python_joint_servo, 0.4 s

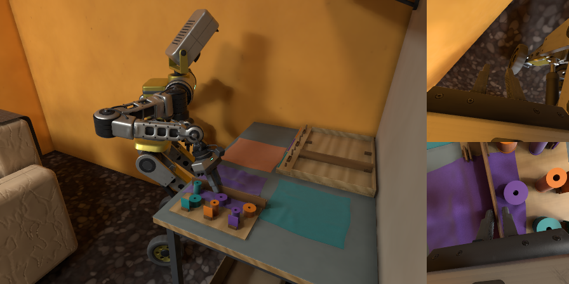R joints 90 135 -100 136 68 -62 34, 217 -500 776, 37 -20 -91, -48 -88 0, 17. L joints -64 15 0 128 0 -70 20, 30 289 510, -8 14 -99, 11 -98 -15, 30. Torso joints 253. Base. Camera 205 -1258 1321, 0 90 -44, 100 0 -1
right.servo_j([1.579, 2.356, -1.753, 2.378, 1.193, -1.085, 0.601])
right.gripper.move(0.017)
left.servo_j([-1.111, 0.258, 0.008, 2.230, 0.002, -1.219, 0.341])
left.gripper.move(0.030)
torso.move(0.253)
base.move(0.000, 0.000, 0.000)

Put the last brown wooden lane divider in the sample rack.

right.servo_j([1.578, 2.358, -1.742, 2.382, 1.200, -1.092, 0.601])
right.gripper.move(0.000)
